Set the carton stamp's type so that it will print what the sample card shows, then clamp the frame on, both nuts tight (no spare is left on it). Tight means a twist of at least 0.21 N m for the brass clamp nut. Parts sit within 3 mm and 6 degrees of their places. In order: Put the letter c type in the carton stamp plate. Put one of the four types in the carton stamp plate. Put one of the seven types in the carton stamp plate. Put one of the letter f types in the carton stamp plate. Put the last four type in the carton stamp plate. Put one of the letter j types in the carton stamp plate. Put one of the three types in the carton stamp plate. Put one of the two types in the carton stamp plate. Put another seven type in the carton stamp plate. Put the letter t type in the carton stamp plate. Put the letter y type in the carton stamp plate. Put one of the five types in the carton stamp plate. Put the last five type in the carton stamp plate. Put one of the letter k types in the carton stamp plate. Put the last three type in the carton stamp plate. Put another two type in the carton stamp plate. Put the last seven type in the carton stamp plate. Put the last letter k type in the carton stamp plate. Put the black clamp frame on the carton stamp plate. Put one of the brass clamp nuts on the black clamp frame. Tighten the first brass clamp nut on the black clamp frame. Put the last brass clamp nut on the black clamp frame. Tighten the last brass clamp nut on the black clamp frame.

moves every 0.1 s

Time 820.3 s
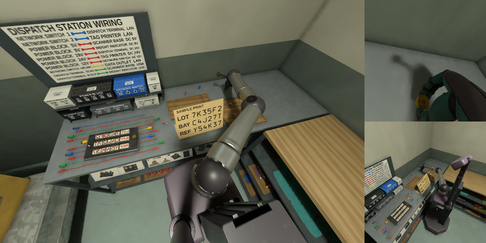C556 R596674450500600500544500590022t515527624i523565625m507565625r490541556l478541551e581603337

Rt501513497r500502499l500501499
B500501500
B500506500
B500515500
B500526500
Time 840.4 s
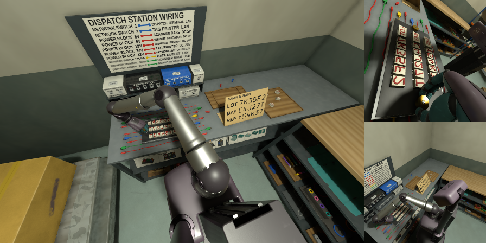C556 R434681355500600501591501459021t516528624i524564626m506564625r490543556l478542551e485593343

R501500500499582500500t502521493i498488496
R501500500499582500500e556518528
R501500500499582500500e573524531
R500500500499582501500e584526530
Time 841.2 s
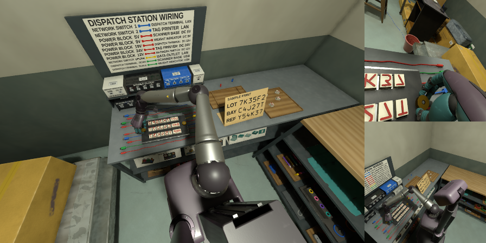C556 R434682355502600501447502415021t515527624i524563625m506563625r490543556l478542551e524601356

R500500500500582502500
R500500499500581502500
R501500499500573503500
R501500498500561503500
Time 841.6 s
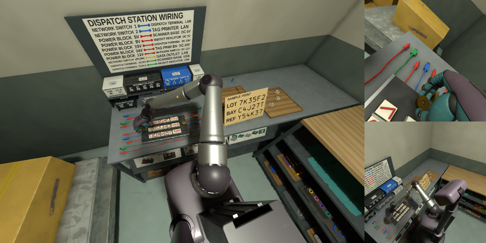C556 R433682355503600501402503483021t516526624i524562625m506562625r490543556l478542551e530580350

R502499499500541503500
Rt504523493i498491497m499492497
R501499500
hold
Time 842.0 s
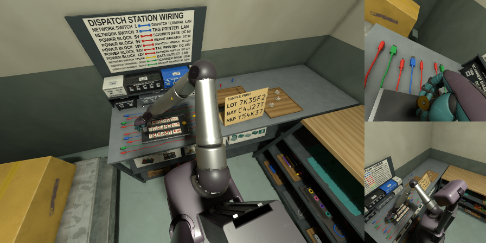C556 R434682355500600500402500518021t515526624i524563625m506563625r490543556l478542551e519564341

hold
R501499499500501500500
hold
hold
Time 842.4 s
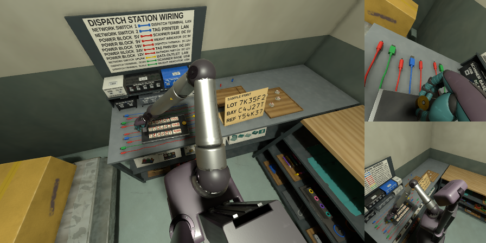C556 R434681355500600500402500519021t515526624i524563625m505563625r490543556l478542551e518563340

Rt502519495i499492498m500494498
Rt501507498i500497499m500498499
R501498500t500499500i500501500m500501500
R500497499500498500500t500497500i500503500m500503500
R500494499500487500500t500495500i499505500m500504500
R500492499499473500500t500496500i500506500m500507500r500499502l500499501
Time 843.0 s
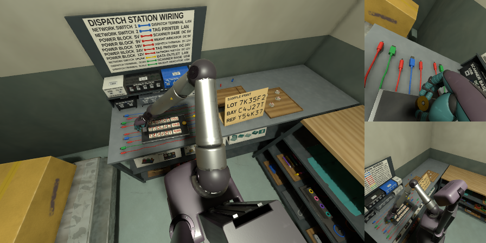C556 R434681355501600500401501516028t515523624i524566625m505566625r490543556l478542551e520564341

R501489501497456500500m501505500r500498506l501498505e559577541
R502487503495442499500t500501500r500499504l500498504e545592540
R502487503494431499500i500501500r500499503l501498506e513590532
R501491501493425498500r500498504
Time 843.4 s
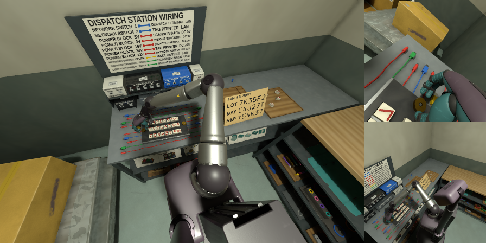C556 R433679355503600498404502474035t515521624i524571625m506571625r490541561l478540555e534588352

R501495499493421497500l501500504
R500498498494419496500l500500502
R500499497496418495500r500500502
R500499496497418494500r500501501
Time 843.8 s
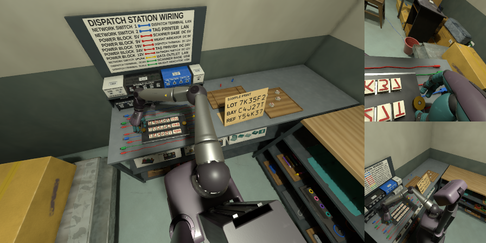C556 R434678355509600498463502407034t515522624i524571625m506571625r490539565l478539559e516603355

R501498496499419494500r500501501
R501498496500419494500
R501497496502419494500e436484471
R501497496502418495500e446465468
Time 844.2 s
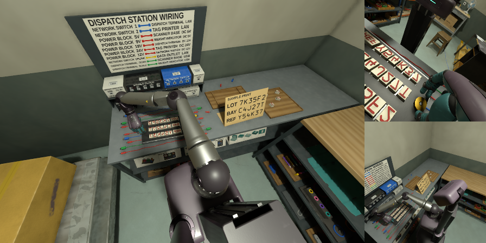C556 R434678355512599506536501407034t515522624i524571625m506571625r490540566l478539560e494605349

R502497497503418496500e457452468
R503497498502418497500
R504497500502419497500
R504498500501419498500
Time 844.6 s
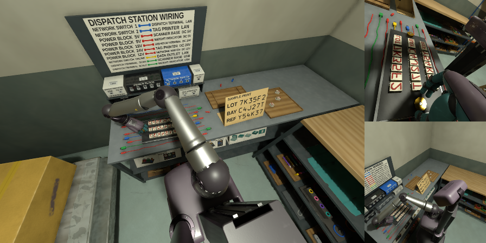C556 R434677355503598517597501476034t515522624i524571625m506571625r490540566l478539560e485590342

R503498500501419498500
R503498500500419499500
R502498500500419498500
R502498500499419498500
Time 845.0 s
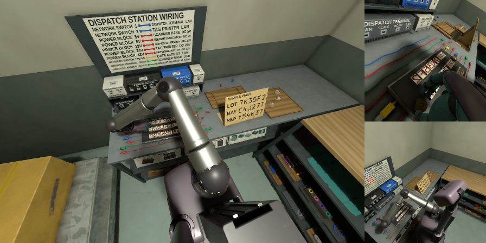C556 R434677356491598516588500548034t515522624i524571625m506571625r490540566l478539560e491578340

R502499500499419497500
R502499500499419497500
R501499499500419496500e559476505
R501499499500419496500
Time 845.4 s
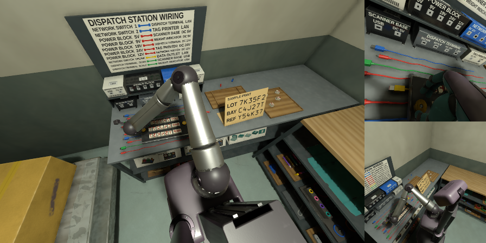C556 R434677356486599502511500599034t515522624i524571625m506571625r490540566l478539560e506568341

R501498498501419495500
R501498499502420496500
R501498498503425497500
R501500499504433498500
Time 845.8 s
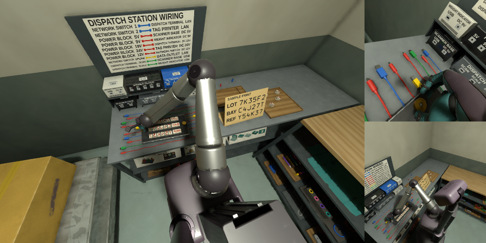C556 R434678355493600494441501580034t515522624i524571625m506571625r490540566l478539560e519563340

R500499500505440499500
R498500501505438500500e455481473
R498502501506433500500
R501506500505434500500
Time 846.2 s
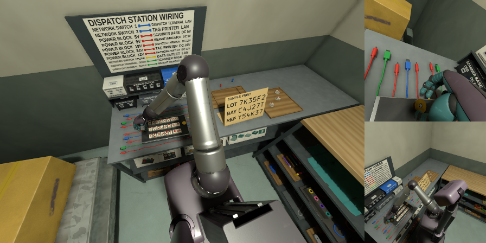C556 R433678356499600498401499516034t515522624i524571625m506571625r490540566l478539560e509556332

R504509498503442499500e476519508
R505508499501459499500e484517509
R504505499500476500500e489512506
Re495506503
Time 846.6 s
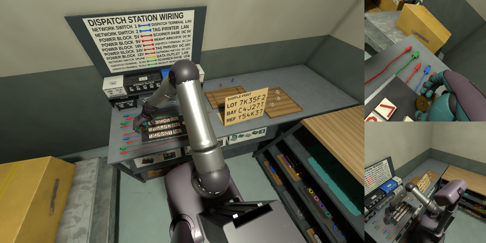C556 R434681355500600500406500465034t515522624i524571625m506571625r490540566l478539560e503561334

hold
R501500499500499500500
hold
hold
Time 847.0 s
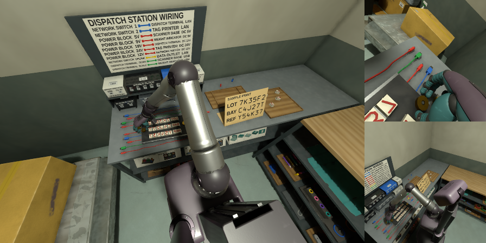C556 R434681355500600500407500462034t515522624i524571625m506571625r490540566l478539560e502561334

Rt500503500i500497500m500497500
R501500499t500504500i500496500m500495500
R501500500i500496500
Rt500499500i500496500m500495500
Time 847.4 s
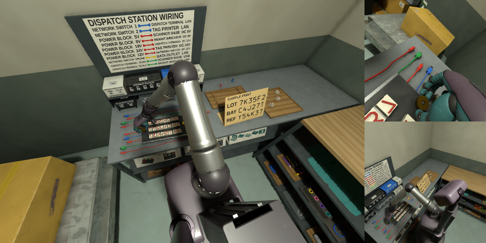C556 R434681355500600500407500462028t515524624i524568625m506567625r490540566l478539560e502561334

Ri500496500m500496500
Rt500501500i499500500m500500499
Rt501509498i499498499m500497498r500500499l501500499
R501500499500502500500t501514497i499496498m500496498r500500497l501500497
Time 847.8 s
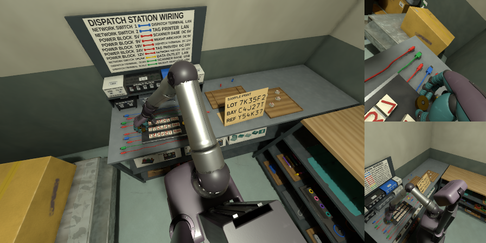C556 R434681355500600500407500462024t515525624i523565625m506564624r490540565l479539559e502562334

R501499499500513500500
R500499499500527500500t501513497i500494499m500495498r500500497l501500497
R500499500500542501500t501515496i499494499m499494498r500500497l501501497
R500499500500554501500t502518495i499493498m499493497
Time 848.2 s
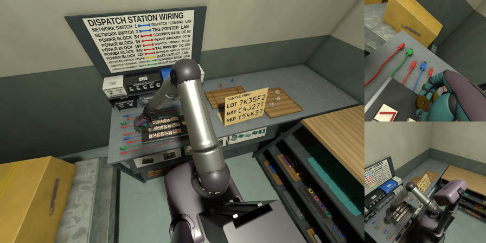C556 R433682355500600500401500489022t514525624i523563625m506562624r490540561l479540555e504560334

R501500500500561500500t503521494i499493498r500500497l500500498
R502500499500564499500t503523493m500494498l500500498e538514521
R502499499500566499500r500501497l500500498
R501498499501570500500l500501498
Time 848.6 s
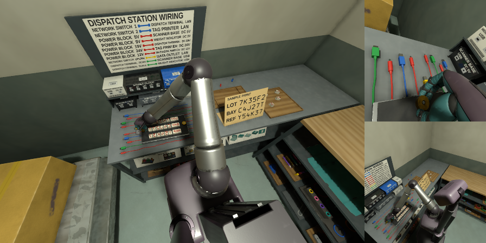C556 R433682356501600499415501553022t513526624i524563625m506563624r491540558l479540553e514562338

R500498500501575501500t504521494i498493498
R500498500501579501500t505521494r499501499l500501499
R500499500501581500500l500501499
R501499499501581499500
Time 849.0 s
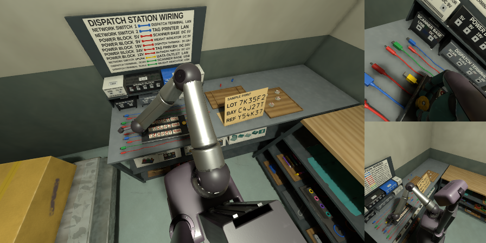C556 R434682356500600499470501595022t513526624i523563625m506562624r490541557l478541551e506566340

R501499499501582499500r500502499e445528495
R501499499501582499500
R501499498501582499500
R501499498501582499500
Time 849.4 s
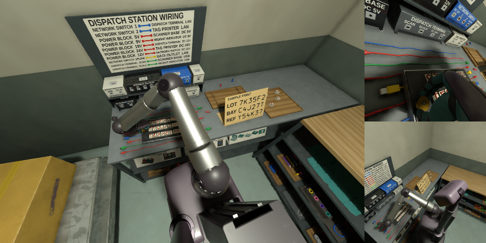C556 R434682356499600500561501579022t513526624i523563625m506563624r490543556l478541551e491575339

R500499498500582499500
R500499499500582499500
R500500499500582499500t507520494i499492497m500491496
R500500499500582500500
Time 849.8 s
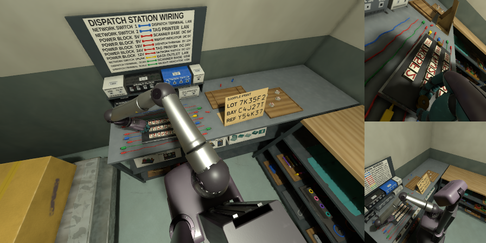C556 R434682355500600500599500516022t514528624i523564625m506564625r490543556l478541551e483586339

R500500499500582500500
R501500500500582500500e519530520
R501499500500582500500
R501500500500582500500t502519494i498489497m500492497e544516526
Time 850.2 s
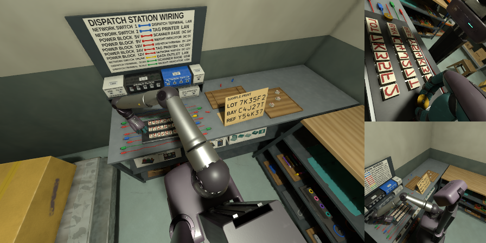C556 R434682355500600501570501428021t517528624i523565625m506563624r490543556l478541551e487595344

R501500500499582500500e562521531
R501500500499582501500e578526533
R502500500499583501500e589527530
R501499500499583501500e591516521
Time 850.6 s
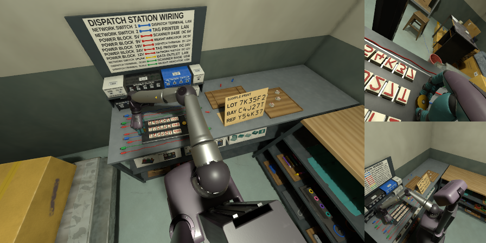C556 R434682355501600501492502400021t516527624i523564625m506563624r490543556l478541551e507601353

R501498500499583501500t501520494
R501499500500582502500e576487503
R501499500500580502500
R500499500500579502500
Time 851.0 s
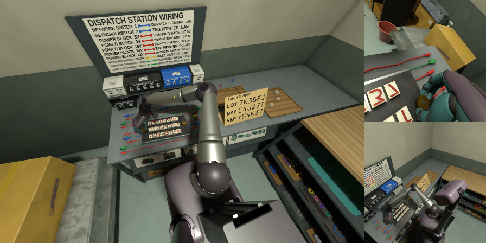C556 R434682355502600501420503440022t515527624i523564625m506563624r490543556l478541551e530598355

R500500499500577502500
R500500498500569502500
R501500498500559503500
R501498499500543503500i499492498m500493498
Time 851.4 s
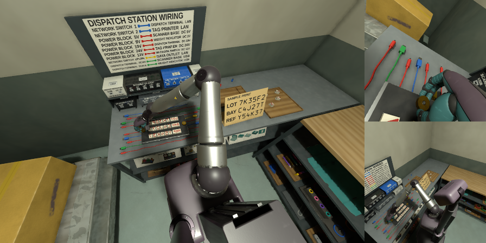C556 R433682355502600500400502507022t513526624i523563624m506563624r490543556l478541551e526573346

R501498500
hold
R501499500501505501500
hold
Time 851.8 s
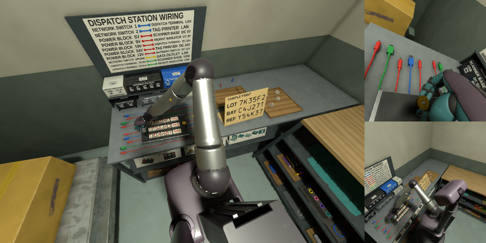C556 R434682355500600500403500523022t514527624i523564625m506563624r490543556l478541551e516563339

hold
hold
R500498499t504519495m500493497
Rt502509498i500497499m500497499
R500497499t500499500i500501500m500501500
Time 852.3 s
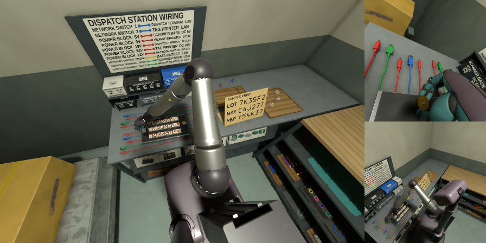C556 R434682355500600500403500523023t514526624i523564625m506563625r490543556l478541551e516562338

R500496499500498500500t500498500i500503500m500503500
R500494498499487500500t500496500i500505500m500505500
R501492499498473499500i500504500e554549535
R501490501497456499500m500502500e567579545
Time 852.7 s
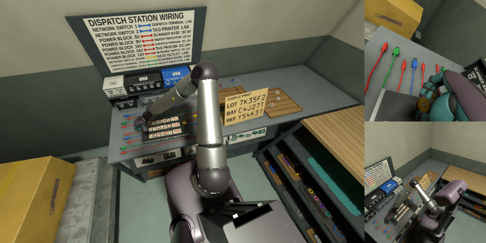C556 R433681355501600499400502508032t514522624i523569625m506568625r490543556l478541551e522566343

R501487503495444500500i500501500m500502500r500499501l500499501
R501487503494434500500t501500500i500502500m500502500r500499502l501498503
R502490502493427499500r500498506l500498505
R502495501493422497500m500502500r500499504
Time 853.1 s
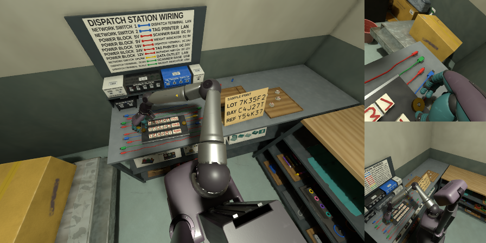C556 R433677355505600497417502444034t514522624i523571625m506570625r490541560l478539555e533593354

R501498499494419496500l500500502
R501500497495418495500r500500502l501500502
R501499496497418494500
R502499496498419494500r500500502
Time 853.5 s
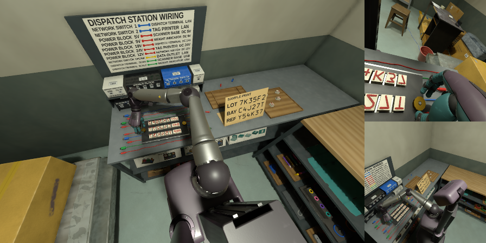C556 R434678355511599499477501403035t514522624i523571625m506572625r490541562l479539557e511605354

R502499496500419494500r500500502l500500502
R501498496501419494500r500500502e432489472
R501498496502419495500r500500502l500500502e440467468
R501497497502419496500e454454468
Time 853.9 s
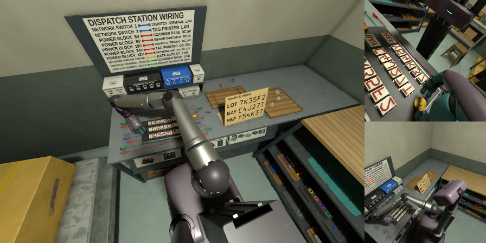C556 R434678355511599510558502419035t514522624i523571625m506572625r490541565l479539559e491603348

R502497499502418497500r500499501
R504497500501418497500
R504498501501419498500
R504498500501419498500
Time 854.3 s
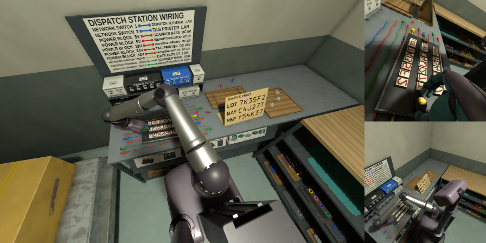C556 R434678355499598518600501501035t514522624i523571625m506572625r490540566l479539560e485589341

R503498500500419499500
R503498500499419498500
R502498501499419498500
R502498500499419497500
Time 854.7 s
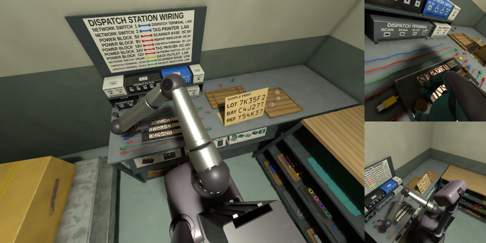C556 R434678356488599512573500569035t514522624i523571625m506572625r490540566l479539560e493577341

R501499499499419497500
R501499498499419496500
R501499498500419496500e559480504
R501499498501420496500
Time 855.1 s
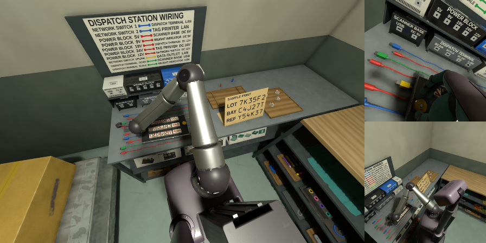C556 R434678356488599498485500599035t514522624i523571625m506572625r490540566l479539560e509568342

R501499498502420496500
R501499499503427496500e532484494
R501499499503436497500
R501500500503445498500
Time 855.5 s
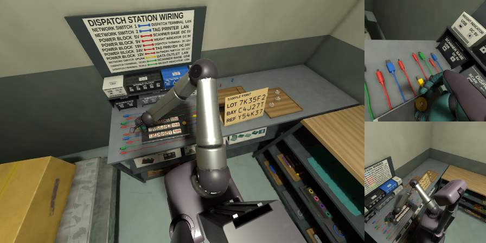C556 R434678355497600494421501562035t514522624i523571625m506572625r490540566l479539560e520563340

R499500502504448500500e456470466
R497500502505442501500e447480469
R499502501505436501500
R502506499504438500500
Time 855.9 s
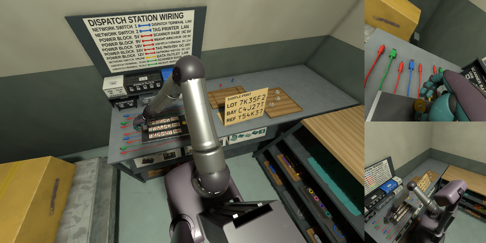C556 R433679356499600499400499505035t514522624i523571625m506572625r490540566l479539560e507556332

R505508499502448499500
R505507499501466499500t501501500
hold
hold
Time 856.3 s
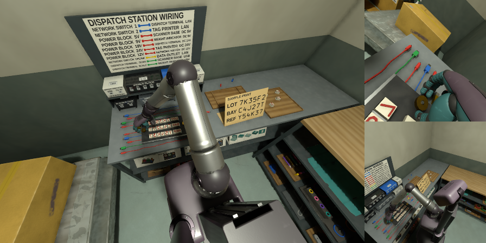C556 R434681355500600500405501468034t515522624i523571625m506572625r490540566l479539560e502560333

R502499499
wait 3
R500500499t500501500i500499500m500499500
Rt500504500i500491500m500491500
R500501499i500497500
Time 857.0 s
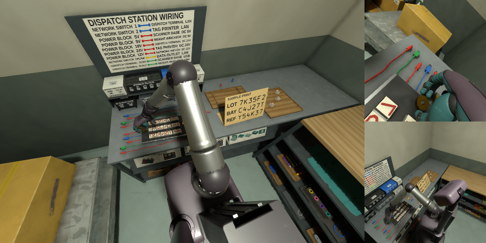C556 R434681355501600500405501467033t515523624i523570625m506571625r490540566l479539560e501560333

Rt500504500i500496500m500496500
hold
Rt501511498i500495499m500497499r500500498l500500498
Rt501519495i499491498m500493497r500500497l501500497
R501499499500502501500t500511497i499495499m500496499r500500497
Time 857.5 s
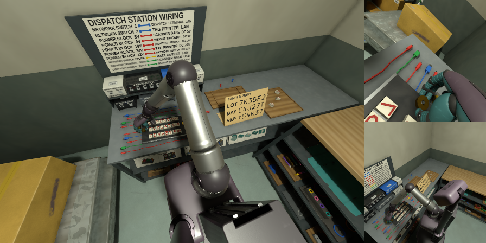C556 R434682355501600500405501467023t516526624i524564625m506564625r490540564l479539558e501561333

R500499499500512501500t501513496i499495498m500496498r500500497l501501497
R500499499500525501500t501515496i499494498m500495498r500500497
R499499500500540500500t502518495i499493498m500494498r500500497l500500498
R500499500500551500500t502520494i499492498m500493497r500500497l500500498
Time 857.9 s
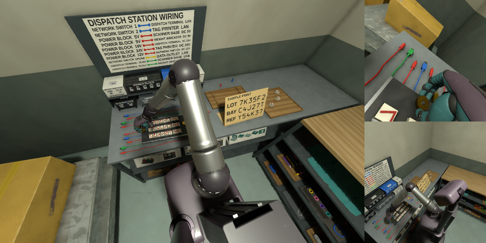C556 R433682355500600500401500486022t515526624i523563625m506563624r490540560l479540555e504559333

R501500499500558499500t502522493l500500498e546511522
R502500499500562499500r500501498l500501498e547522529
R502499500500564500500m499495498l500501498
R501498500501568501500t504522494r499501498
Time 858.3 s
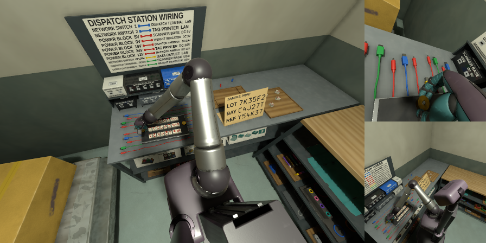C556 R433682355501600499411501546022t513527624i524563625m506563624r491541558l479540552e515563339

R501498500502573501500t505521494m499493498r499501499l500501499
R501499500502576501500
R501499500501577500500r500502499
R501499499501577500500
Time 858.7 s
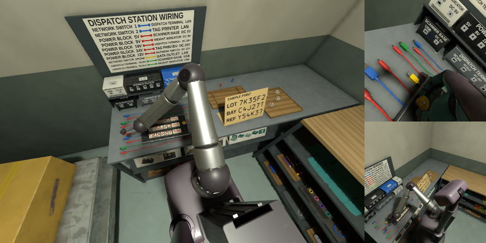C556 R434682356500600499469500595022t514526624i524563625m505563624r490542557l478541551e508569342

R501500499501578499500e446526495
R501500499501578499500
R501499498501578499500
R501499498501578499500
